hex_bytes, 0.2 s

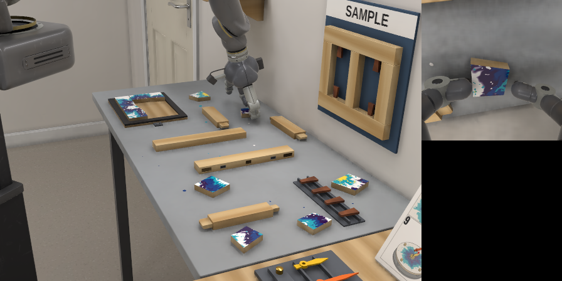R 118 518 1419, 23 95 20, -23 -14 96, 46, tips 0 -35 158, 30 124 157, 0 34 160, -30 125 157. Base. Camera 1355, 0 40 92, 100 0 0

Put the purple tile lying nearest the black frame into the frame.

8017FB83B800800800B30800800800800800800800800800800800800800800800
